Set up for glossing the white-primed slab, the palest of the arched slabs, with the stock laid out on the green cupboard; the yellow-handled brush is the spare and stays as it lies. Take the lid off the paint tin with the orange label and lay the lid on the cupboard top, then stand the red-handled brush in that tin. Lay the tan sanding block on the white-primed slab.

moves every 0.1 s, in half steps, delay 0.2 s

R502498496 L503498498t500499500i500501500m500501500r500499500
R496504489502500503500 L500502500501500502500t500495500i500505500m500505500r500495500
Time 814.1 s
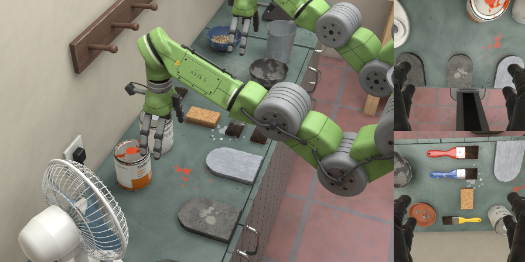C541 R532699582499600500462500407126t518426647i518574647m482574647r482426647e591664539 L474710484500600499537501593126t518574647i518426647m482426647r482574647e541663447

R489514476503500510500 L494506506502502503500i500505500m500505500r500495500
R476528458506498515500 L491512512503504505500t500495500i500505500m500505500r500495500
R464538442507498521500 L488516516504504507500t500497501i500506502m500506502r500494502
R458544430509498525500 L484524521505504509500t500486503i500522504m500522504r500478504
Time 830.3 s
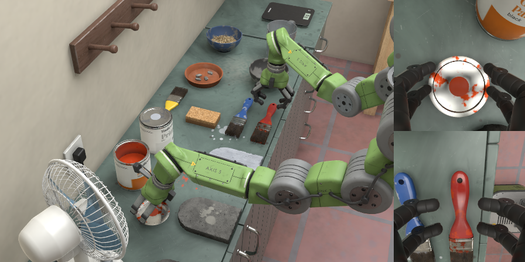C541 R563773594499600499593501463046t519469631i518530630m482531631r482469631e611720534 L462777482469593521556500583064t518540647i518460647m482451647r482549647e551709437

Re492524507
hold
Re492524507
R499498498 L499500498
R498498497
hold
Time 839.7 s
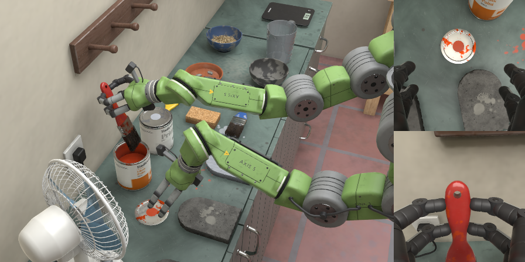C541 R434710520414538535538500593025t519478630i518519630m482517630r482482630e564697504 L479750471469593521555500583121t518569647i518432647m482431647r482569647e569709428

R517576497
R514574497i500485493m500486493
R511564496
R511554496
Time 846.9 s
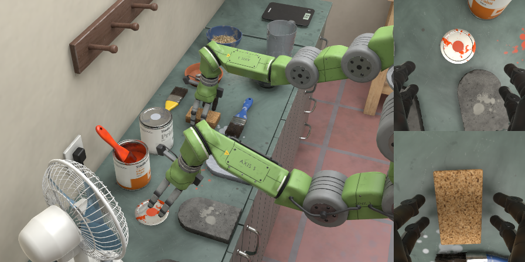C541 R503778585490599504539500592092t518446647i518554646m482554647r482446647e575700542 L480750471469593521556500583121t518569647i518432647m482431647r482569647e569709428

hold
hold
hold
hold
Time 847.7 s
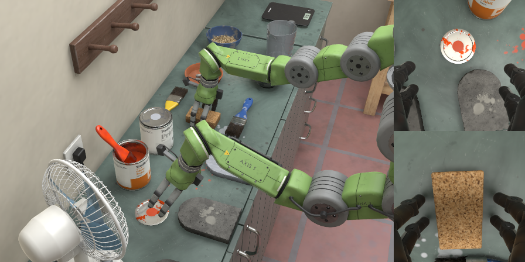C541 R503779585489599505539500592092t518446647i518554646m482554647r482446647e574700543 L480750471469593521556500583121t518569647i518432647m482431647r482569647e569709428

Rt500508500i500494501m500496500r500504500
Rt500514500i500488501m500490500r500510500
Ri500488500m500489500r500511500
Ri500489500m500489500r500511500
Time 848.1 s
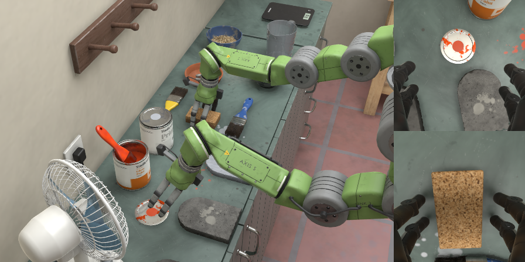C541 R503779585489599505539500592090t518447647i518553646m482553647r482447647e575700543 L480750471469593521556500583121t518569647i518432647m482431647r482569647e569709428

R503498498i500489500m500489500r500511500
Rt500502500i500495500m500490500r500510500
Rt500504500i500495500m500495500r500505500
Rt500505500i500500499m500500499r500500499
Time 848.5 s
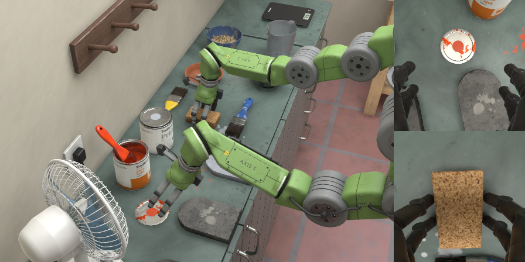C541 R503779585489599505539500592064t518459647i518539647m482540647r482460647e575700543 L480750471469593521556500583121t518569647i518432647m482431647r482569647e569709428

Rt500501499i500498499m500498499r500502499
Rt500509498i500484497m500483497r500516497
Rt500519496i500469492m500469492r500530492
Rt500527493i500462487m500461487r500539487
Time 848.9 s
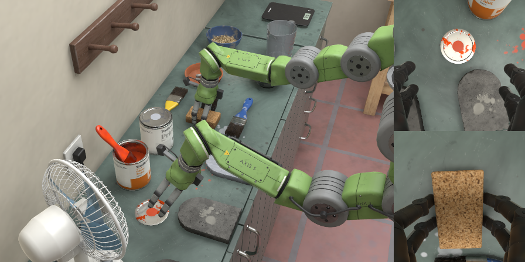C541 R503779585489599505539500592060t518462647i518538647m482538647r482462647e575700543 L480750471469593521556500583121t518569647i518432647m482431647r482569647e569709428

hold
hold
R502482499
R502464496
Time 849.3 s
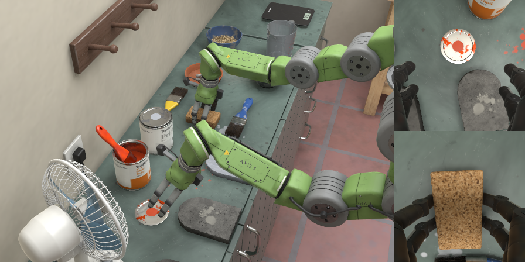C541 R503779585489599505539500592056t518463646i518535646m482535646r482464646e575700543 L480750471469593521556500583121t518569647i518432647m482431647r482569647e569709428

R507444484
R515436466
R525452435
R534476411
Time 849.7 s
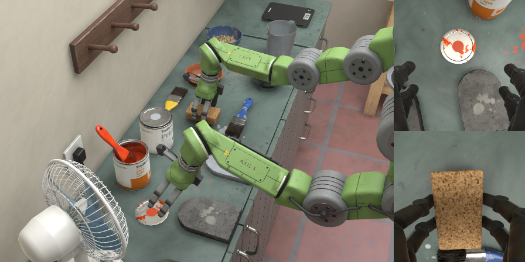C541 R503772584489599505539500592056t518463646i518535646m482535646r482464646e577701541 L480750471469593521556500583121t518569647i518432647m482431647r482569647e569709428

R540492397
R540496397
R540500397
R540500397499498498500
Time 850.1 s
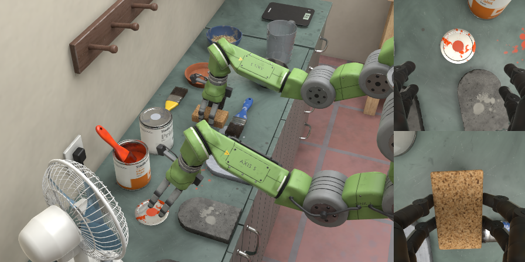C541 R509765567488599505539500592056t518463646i518535646m482535646r482464646e586711530 L480750471469593521556500583121t518569647i518432647m482431647r482569647e569709428

R540500397
R541500398
R541504403
R537512412
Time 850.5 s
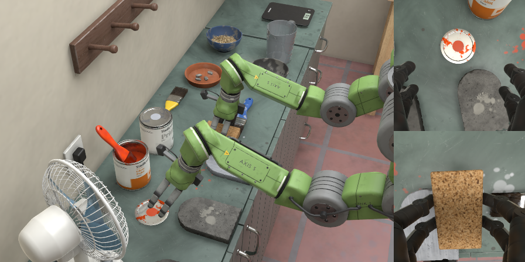C541 R518765545488599505538499592056t518463646i518535646m482535646r482464646e598717519 L480750471469593521556500583121t518569647i518432647m482431647r482569647e569709428

R525528439
R512540472497498499500
R505536493
R502522499
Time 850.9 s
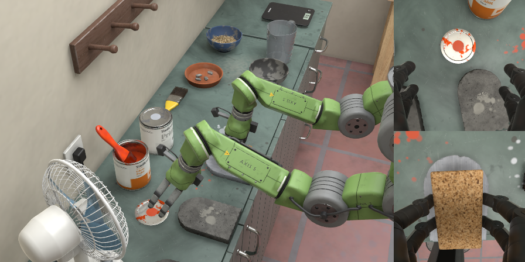C541 R525768528489599506538499592056t518463646i518535646m482535646r482464646e607721513 L480750471469593521556500583121t518569647i518432647m482431647r482569647e569709428

hold
hold
hold
Rt500513498i500481496m500480496r500520496
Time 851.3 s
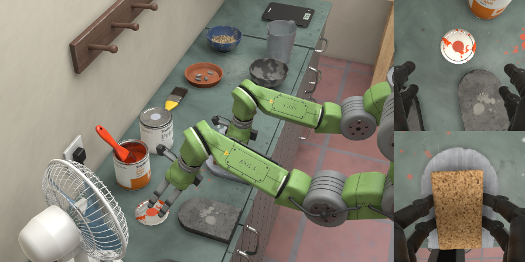C541 R525774527489599504537500593056t518463646i518535646m482535646r482464646e608722512 L480750471469593521556500583121t518569647i518432647m482431647r482569647e569709428

R503496501t501500500i500499500m500499500r500501500
R503496501t500499500i500501500m500501500r500499500
Rt500499500i500501500m500501500r500499500
Rt500499500i500501500m500501500r500499500
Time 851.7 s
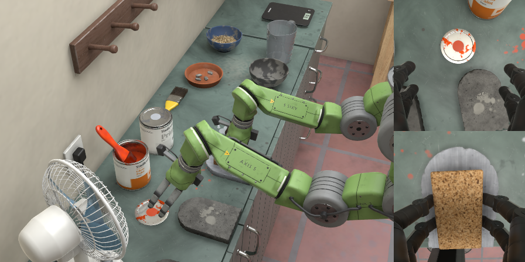C541 R525773527489599504537500593057t518462646i518535646m482536647r482463646e608722512 L480750471469593521556500583121t518569647i518432647m482431647r482569647e569709428

R502496499t500498500i500502500m500502500r500498500
R502480499t500491500i500510500m500510500r500492500
R501460502t500487500i500515500m500514500r500487500
R499442514t500484500i500518500m500517500r500483500
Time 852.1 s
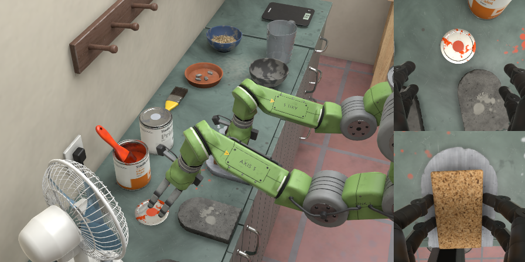C541 R525773527489599504537500593062t519460646i518538646m482538647r482461646e608722512 L480750471469593521556500583121t518569647i518432647m482431647r482569647e569709428

R497432527m500512500
R495434540
R495446547
R496460541
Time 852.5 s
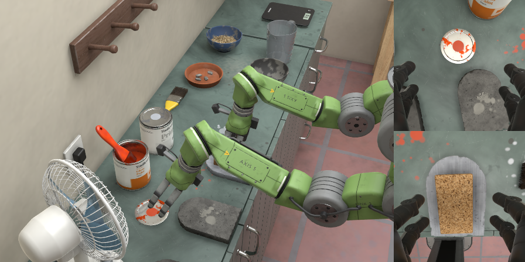C541 R525762530489599504537500593096t519443647i518555647m482555647r482444647e606719514 L480750471469593521556500583121t518569647i518432647m482431647r482569647e569709428

R498472529
R499484514
hold
hold
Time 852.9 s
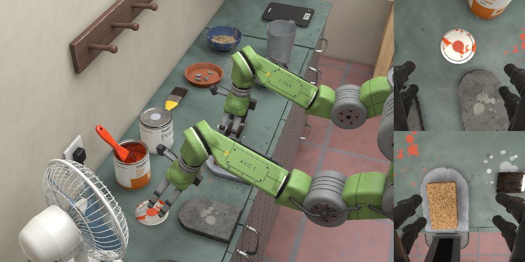C541 R524753538489599504537501593099t519442646i518557647m482557647r482442647e602715517 L480750471469593521556500583121t518569647i518432647m482431647r482569647e569709428

hold
hold
hold
R502500499
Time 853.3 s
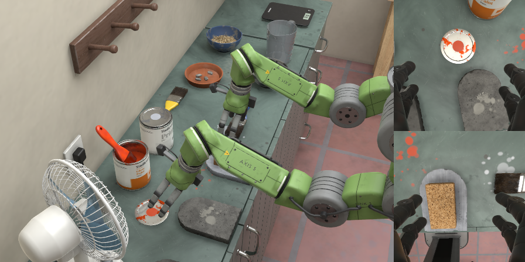C541 R523752539489599504537500593100t519442646i518557647m482557647r482442647e601715517 L480750471469593521556500583121t518569647i518432647m482431647r482569647e569709428

hold
hold
hold
hold
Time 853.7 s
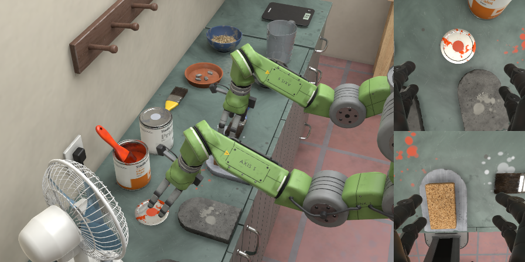C541 R523752539489599504537500593100t519442646i518557647m482557647r482442647e601715517 L480750471469593521556500583121t518569647i518432647m482431647r482569647e569709428

hold
hold
hold
hold
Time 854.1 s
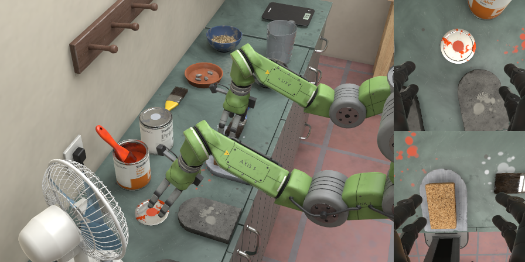C541 R523752539489599504537500593100t519442646i518557647m482557647r482442647e601715517 L480750471469593521556500583121t518569647i518432647m482431647r482569647e569709428

hold
hold
hold
hold
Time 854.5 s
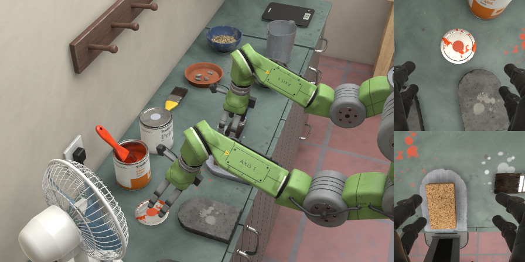C541 R523752539489599504537500593100t519442646i518557647m482557647r482442647e601715517 L480750471469593521556500583121t518569647i518432647m482431647r482569647e569709428

hold
hold
hold
hold
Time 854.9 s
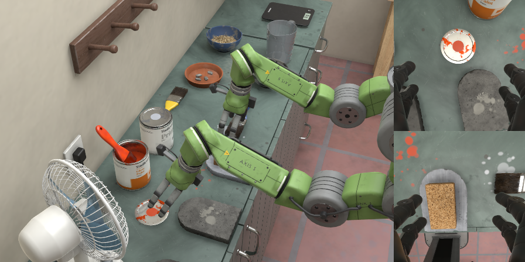C541 R523752539489599504537500593100t519442646i518557647m482557647r482442647e601715517 L480750471469593521556500583121t518569647i518432647m482431647r482569647e569709428

done
